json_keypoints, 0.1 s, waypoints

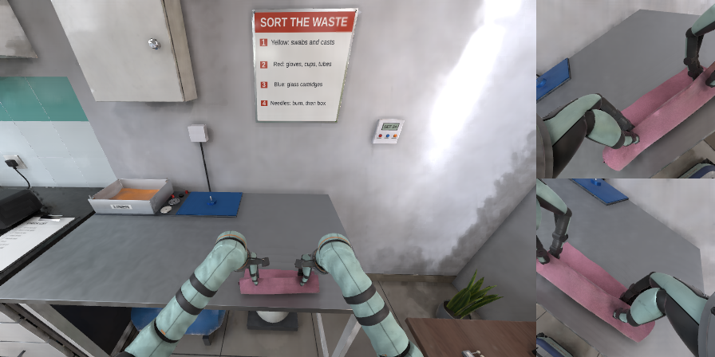R 439 -95 45, -27 25 -93, 96 1 -28, 4, tips 13 30 105, 18 46 105, 4 47 105. L 443 48 44, -27 -25 -93, -96 -1 28, 2, tips 12 -26 106, 15 -40 105, 4 -42 106. Base. Head 1 27. Camera 108 2 599, 87 2 -50, 2 -100 0
{"right": {"points": [471.7, -124.5, 156.2, 427.8, -94.7, 48.0, 450.4, -94.5, 41.4], "thumb": [13.0, 30.5, 104.7], "index": [17.8, 46.2, 104.9], "middle": [3.9, 47.1, 105.3]}, "left": {"points": [474.6, 77.5, 155.6, 431.9, 48.0, 46.8, 453.3, 48.3, 40.6], "thumb": [11.9, -26.3, 105.7], "index": [15.3, -40.2, 104.6], "middle": [3.5, -42.1, 105.9]}, "base": [0.0, 0.0, 0.000], "head": [0.025, 0.473]}

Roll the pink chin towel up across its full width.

{"right": {"points": [499.9, -124.3, 149.4, 441.5, -94.9, 48.2, 459.7, -94.6, 39.8], "thumb": [13.2, 38.4, 102.2], "index": [17.1, 42.0, 103.5], "middle": [3.2, 44.1, 104.1]}, "left": {"points": [505.2, 79.0, 149.0, 447.6, 49.1, 47.6, 465.7, 49.3, 39.2], "thumb": [14.3, -50.8, 96.6], "index": [16.6, -29.6, 100.5], "middle": [4.1, -34.5, 101.9]}, "base": [-0.1, -0.6, 0.000], "head": [0.027, 0.474]}
